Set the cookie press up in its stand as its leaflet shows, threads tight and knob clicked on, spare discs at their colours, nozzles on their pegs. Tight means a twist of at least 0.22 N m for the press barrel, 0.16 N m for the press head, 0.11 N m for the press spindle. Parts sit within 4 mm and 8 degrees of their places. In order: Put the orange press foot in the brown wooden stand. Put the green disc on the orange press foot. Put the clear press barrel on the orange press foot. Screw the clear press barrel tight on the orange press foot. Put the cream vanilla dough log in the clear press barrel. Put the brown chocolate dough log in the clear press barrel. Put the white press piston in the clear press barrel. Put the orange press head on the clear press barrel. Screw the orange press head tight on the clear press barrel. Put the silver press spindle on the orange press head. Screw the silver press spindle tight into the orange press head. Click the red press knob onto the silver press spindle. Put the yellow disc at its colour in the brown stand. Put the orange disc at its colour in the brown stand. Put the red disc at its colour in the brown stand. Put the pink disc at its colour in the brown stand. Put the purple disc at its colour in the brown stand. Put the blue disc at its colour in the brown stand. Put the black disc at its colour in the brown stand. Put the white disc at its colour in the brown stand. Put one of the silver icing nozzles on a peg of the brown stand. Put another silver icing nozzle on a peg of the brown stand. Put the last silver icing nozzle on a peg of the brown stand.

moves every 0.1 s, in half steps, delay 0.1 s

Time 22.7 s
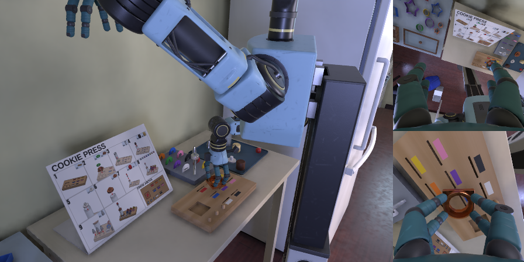C525 R519661494500600501546501411041t519472630i519529631m481529631r481472631e591601516 L439516429501600501533499594112t519566631i519434631m481434631r481566631e475497370

R439512403497442499500e412530468
R447512415498454501500
R459516431498470501500
R473522449
R484522467
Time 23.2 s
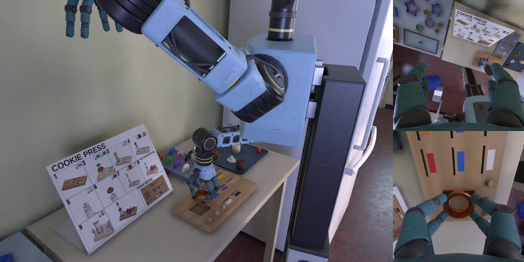C525 R506664474500600501578501437041t519472630i519529631m481529631r481472631e573607510 L439516428501600501533499594112t519566631i519434631m481434631r481566631e475497370

R492514484
hold
R500502500498500501500
Rt499519494i501468487m501468487r501531488
R503500501
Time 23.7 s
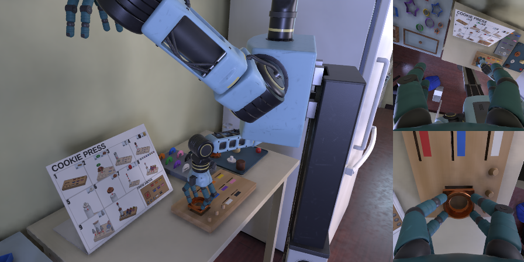C525 R504667470500600501579500439041t519472630i519529631m481529631r481472631e570608507 L439516428501600501533499594112t519566631i519434631m481434631r481566631e475497370

hold
Ri501468488m501468487r501531488
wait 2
R504498502
Ri501468488m501468488r501531488
Ri501468488m501468488r501531488
Ri501468488m501468487r501531488
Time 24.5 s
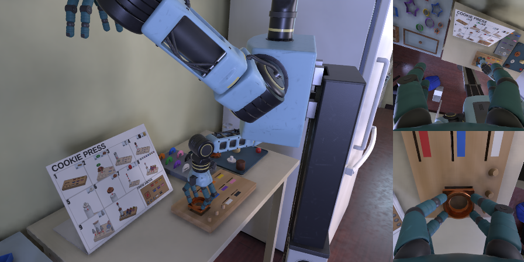C525 R504667470500600500579500439041t519472630i519529631m481529631r481472631e570608507 L439516428501600501533499594112t519566631i519434631m481434631r481566631e475497370

Ri501468488m501468487r501531488
Ri501468488m501468487r501531488
Ri501468488m501468487r501531488
Ri501468488m501468487r501531488
Ri501468488m501468487r501531488
Ri501468488m501468487r501531488
Ri501468488m501468487r501531488
Ri502468488m501468487r502531488
Ri502468488m502468487r502531488
Ri502468488m502468487r502531488
R501500502498500501500i502468488m502468487r502531488
R503506501493502500500i502468488m502468487r502531488
R503510501486502500500i502468488m502468487r502531488
R503514501485502498500i502468488m502468487r502531488
R501514502i502468488m502468487r502531488
